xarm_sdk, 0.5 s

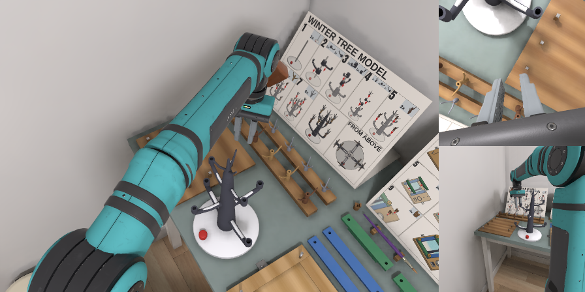R 595 -289 153, -23 8 -97, 32 95 0, 23. Base. Camera 15 -215 925, 58 -1 -81, -2 -100 0
arm.set_servo_cartesian([595.0, -289.1, 153.3, 179.9, -14.1, 161.5])
arm.set_gripper_position(177)
base.move(0.0, 0.0, 0.0)

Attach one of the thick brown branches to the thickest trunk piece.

arm.set_servo_cartesian([641.9, -309.8, 121.8, 180.4, -13.8, 209.2])
base.move(-0.1, 0.0, 0.0)
